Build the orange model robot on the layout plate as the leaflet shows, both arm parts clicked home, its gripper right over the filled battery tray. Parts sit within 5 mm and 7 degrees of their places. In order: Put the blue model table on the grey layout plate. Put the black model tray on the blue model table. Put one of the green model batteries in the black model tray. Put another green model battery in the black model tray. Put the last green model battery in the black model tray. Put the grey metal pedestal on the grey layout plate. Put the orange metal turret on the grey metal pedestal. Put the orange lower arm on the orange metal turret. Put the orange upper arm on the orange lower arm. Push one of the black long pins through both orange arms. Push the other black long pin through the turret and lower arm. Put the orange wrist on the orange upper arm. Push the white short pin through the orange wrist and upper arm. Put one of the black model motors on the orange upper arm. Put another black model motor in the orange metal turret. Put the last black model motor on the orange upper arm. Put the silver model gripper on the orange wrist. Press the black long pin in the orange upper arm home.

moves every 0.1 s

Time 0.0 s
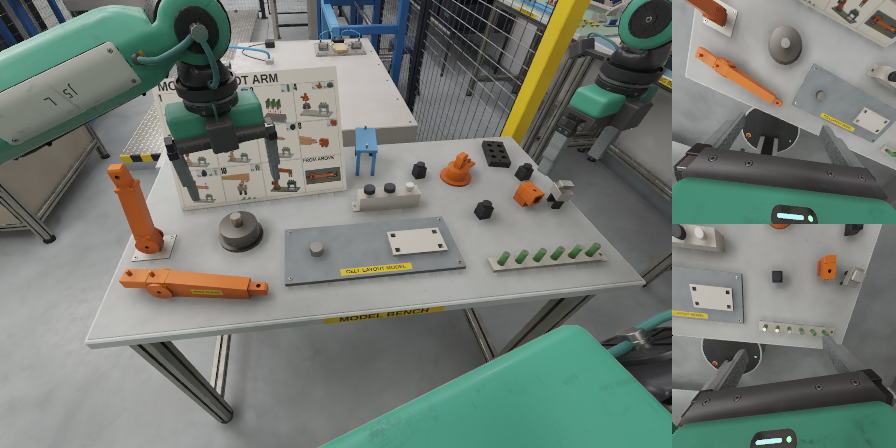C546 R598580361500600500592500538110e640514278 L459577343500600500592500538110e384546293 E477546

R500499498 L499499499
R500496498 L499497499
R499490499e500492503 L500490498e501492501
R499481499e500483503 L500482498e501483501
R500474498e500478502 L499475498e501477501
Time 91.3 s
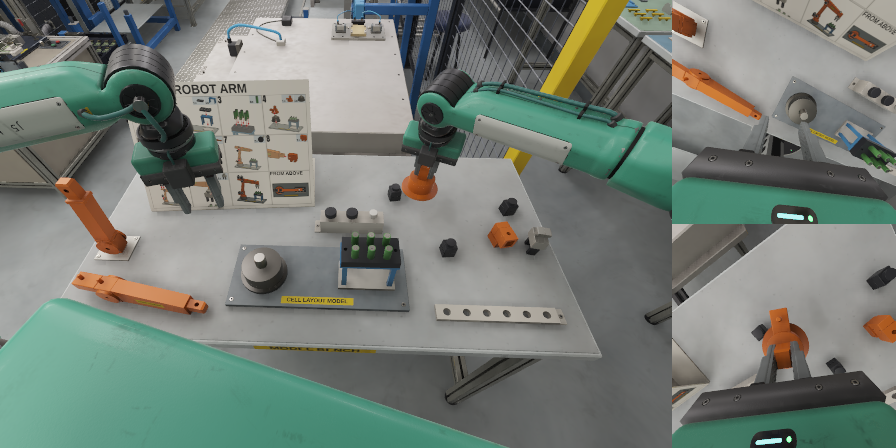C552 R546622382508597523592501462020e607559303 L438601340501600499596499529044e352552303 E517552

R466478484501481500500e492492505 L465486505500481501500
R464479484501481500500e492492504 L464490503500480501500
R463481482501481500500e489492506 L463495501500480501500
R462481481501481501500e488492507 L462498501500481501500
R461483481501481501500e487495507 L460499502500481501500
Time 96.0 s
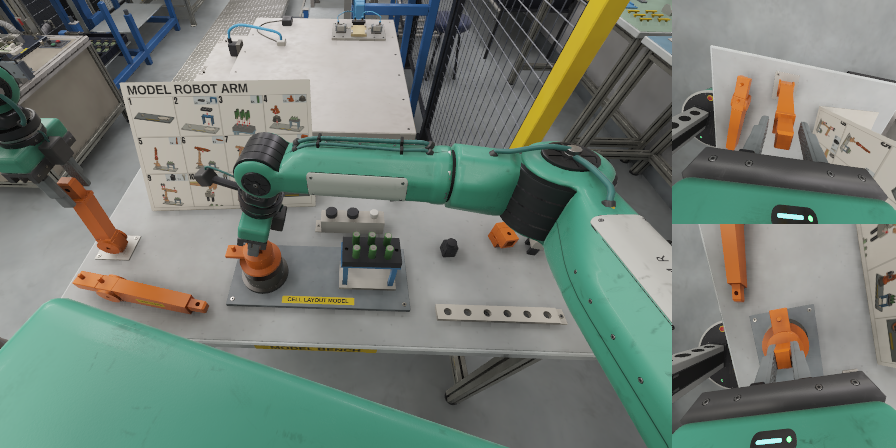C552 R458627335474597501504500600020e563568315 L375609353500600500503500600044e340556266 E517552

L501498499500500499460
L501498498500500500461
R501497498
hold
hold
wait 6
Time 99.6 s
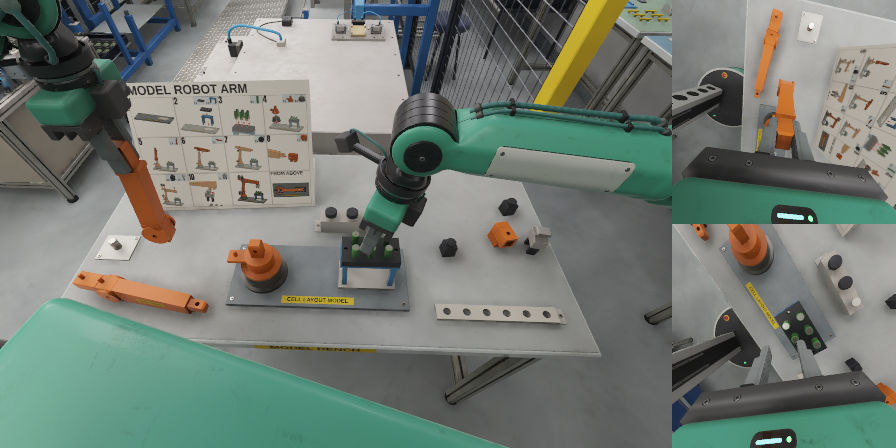C552 R515608325483599503544505589038e612554301 L422578340500600499504501600020e346552291 E517552

R547500482499515490500 L555487495e522487545
R543501488498516491500 L555489494e527483547
R541501497498516492500 L555490493
R537502505498514494500 L553492492
R531502511498512496500 L549493492
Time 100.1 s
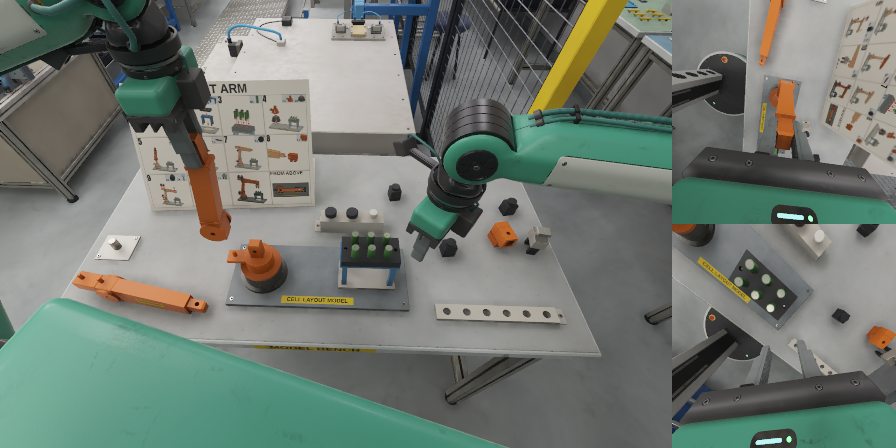C552 R536609323497600502568500574038e624550291 L450573337501600500504500600020e361544315 E517552

R524501511498509497500 L542494493
R517500508498505498500 L534497494
R510500504499503499500 L522502495e519493516
R505500502 L511505496
L504505497
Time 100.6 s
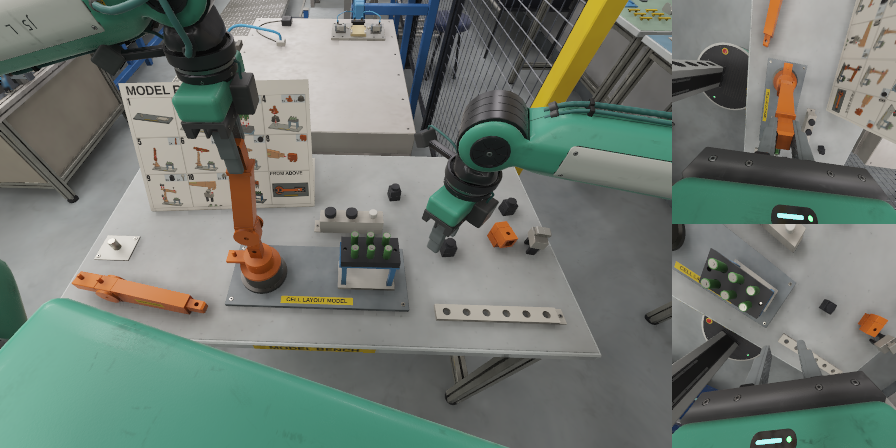C552 R542609326500600500573500568038e627550288 L463574335501600500504500600020e372540326 E517552

L501503497
L500501498
L500500499
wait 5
L500499498
hold
hold
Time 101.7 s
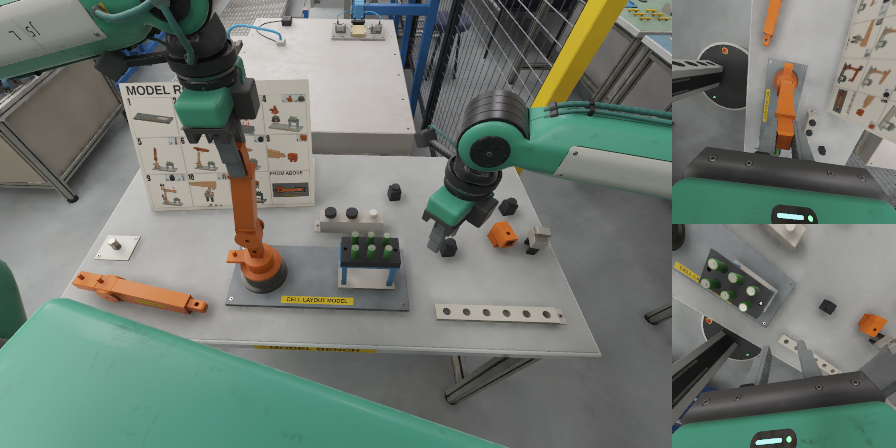C552 R542609326500600500573500568038e627550288 L463575334501600500504500600020e372540326 E517552

hold
L501504500500500501500
L501508500
L501509499
L501507498
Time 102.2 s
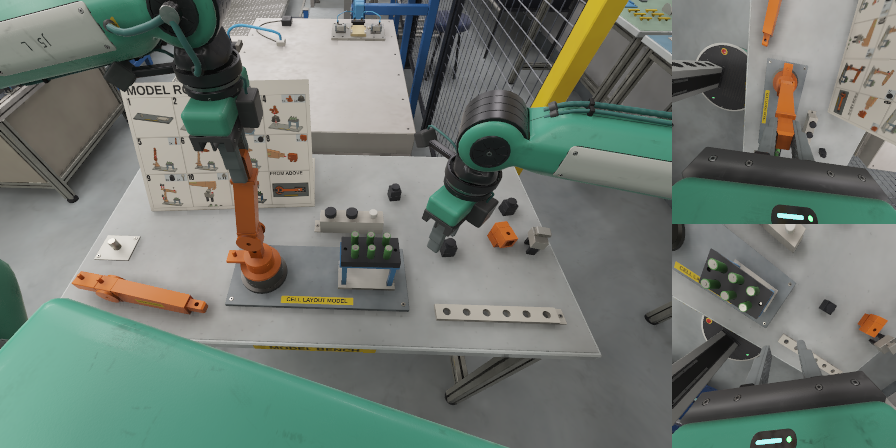C552 R542609326500600500573500568038e627550288 L463579335500600500504500600020e372542327 E517552

L501505498
L500503498
L500502498
hold
L501499499
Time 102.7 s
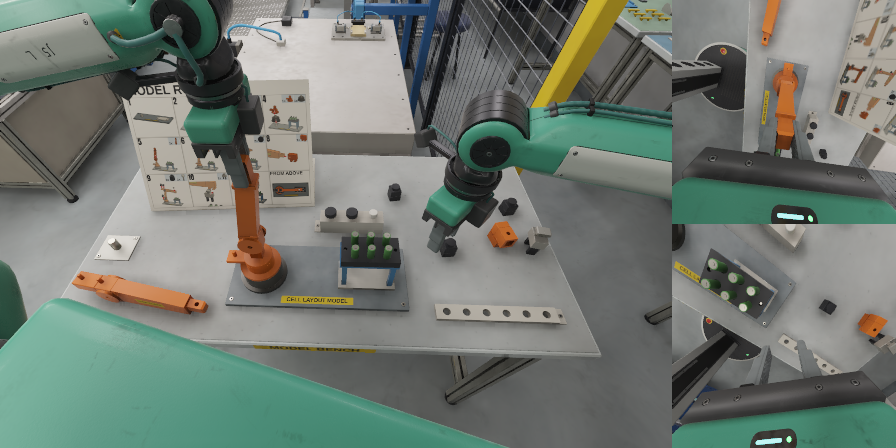C552 R542609326500600500573500568038e627550288 L463581335500600500504500600020e372543327 E517552

hold
hold
hold
L500504498
L500510498
L501514499
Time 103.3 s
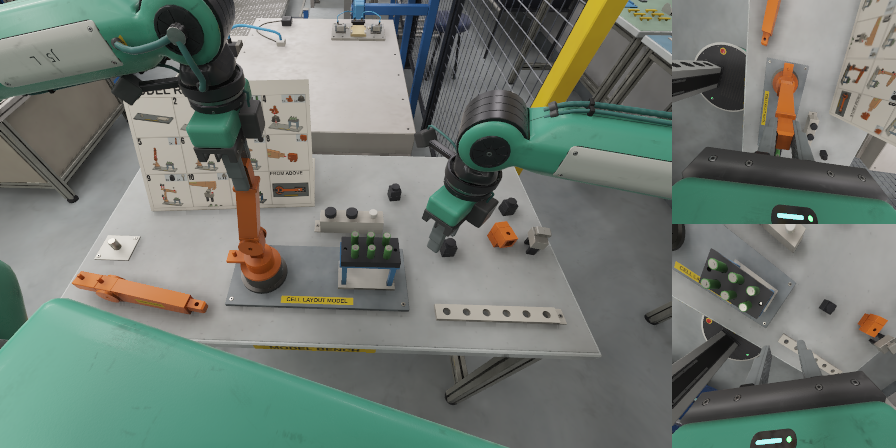C552 R542609326500600500573500568038e627550288 L463583335500600500504500600020e372544327 E517552

L501514499
L501511499
L501508498
L501507498
L501507498
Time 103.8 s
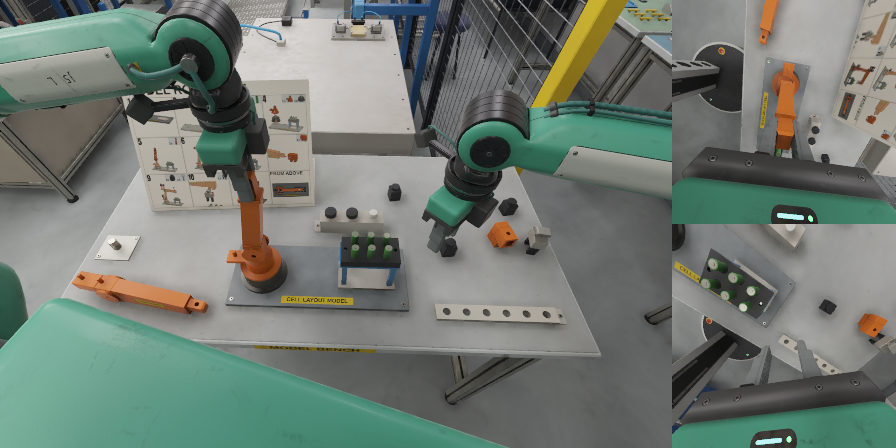C552 R542609327500600500573500568038e627550288 L463588335500600500504500600020e372546327 E517552

L500508498
L500509498
R500500500
hold
L500505498
L500500498
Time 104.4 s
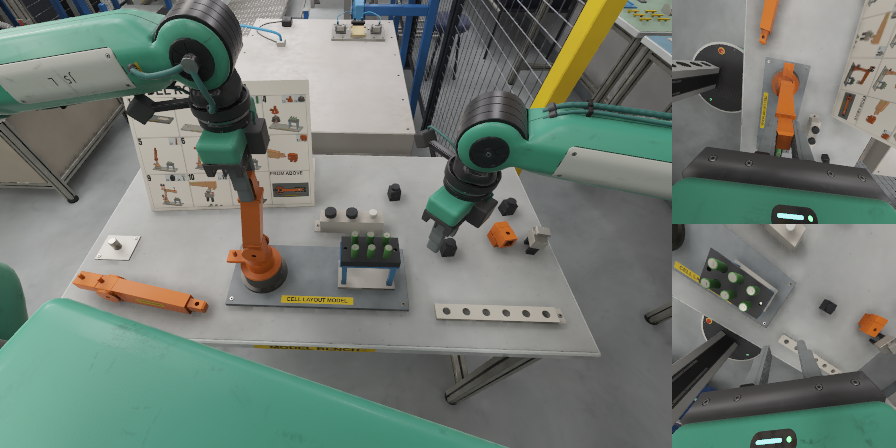C552 R542609327500600500573500568038e627551289 L463588335500600500504500600020e372546327 E517552

L500496498
L500492498
L501490498
L501491498
L501494498e502494501
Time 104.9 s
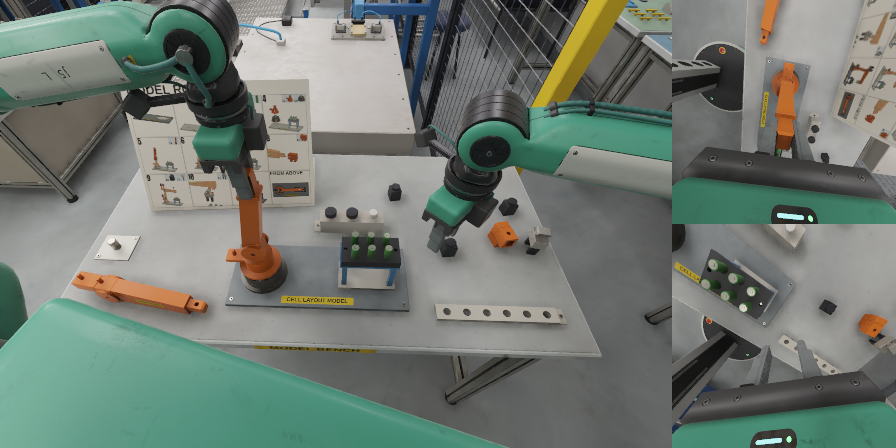C552 R542609326500600500573500568038e627550288 L463587335501600500504500600020e372546326 E517552

hold
L500496499
hold
hold
hold
L501500498
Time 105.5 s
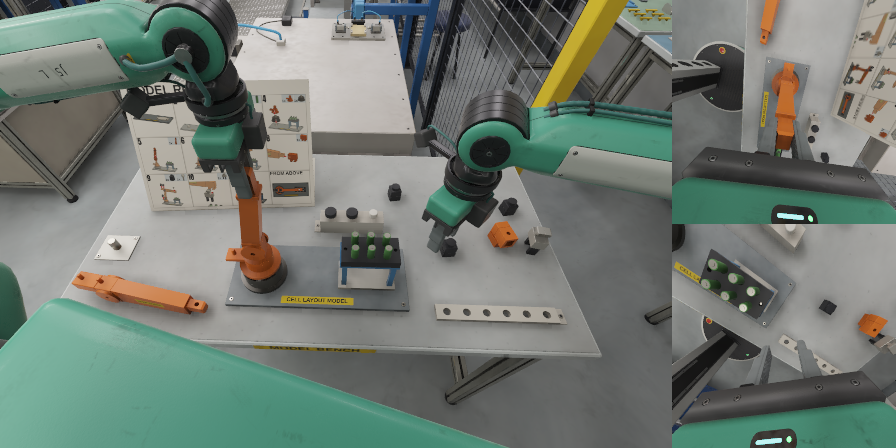C552 R542609326500600500573500568038e627550288 L463586335501600500504500600020e371545326 E517552

L501504498
L500505499
L500502499500500501518
L500501498
hold
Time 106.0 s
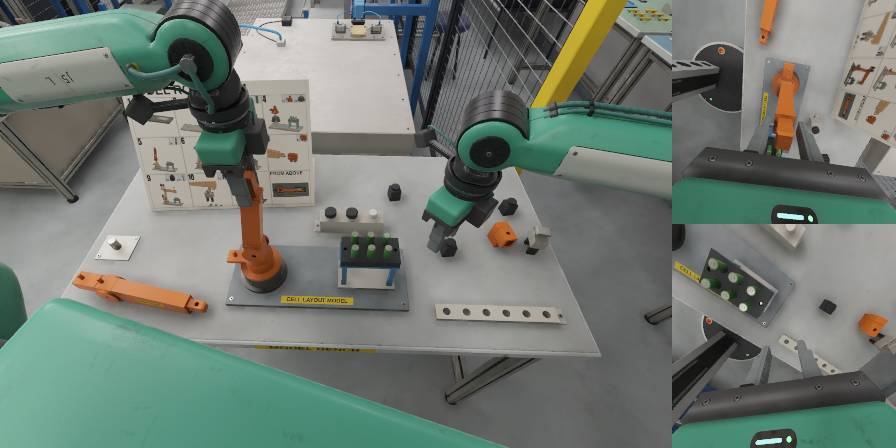C552 R542609327500600500573500568038e627550288 L463589335500600500504500600038e371546326 E517552

hold
L500498499
R500498500501498502500 L500490499
R498497502502496505506e504502496 L501482499
R497497504503494508500 L501476498
